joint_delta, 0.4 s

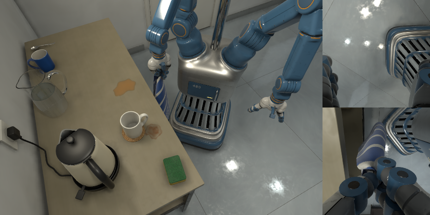R joints -80 26 -90 133 10 44 -151, 321 -207 861, -1 1 -100, -71 70 1, 0, tips 0 -3 116, 20 6 119, -20 6 119. L joints -2 21 -35 137 -19 16 77, 290 330 722, 0 0 -100, 0 -100 0, 115, tips 0 72 116, 15 -71 117, -15 -71 117. Torso joints 16. Camera 951 52 1584, -51 -22 -83, -33 94 -4

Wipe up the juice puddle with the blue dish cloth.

Rt500506497i496496498m505497498
